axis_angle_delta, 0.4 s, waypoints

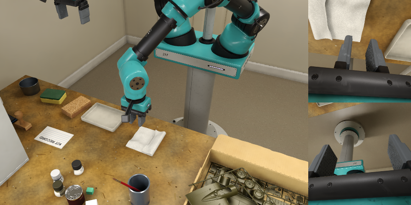R 620 -296 377, 0 0 -100, 0 -100 0, 94. L 697 4 67, -1 0 -100, 6 -100 0, 28. Camera 1291 421 729, -68 -39 -63, -49 87 -1

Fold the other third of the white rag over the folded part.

right position: 0.0 0.0 0.0
left position: 2.1 0.3 -4.8; rotation: 0.36 0.76 0.55 0.1
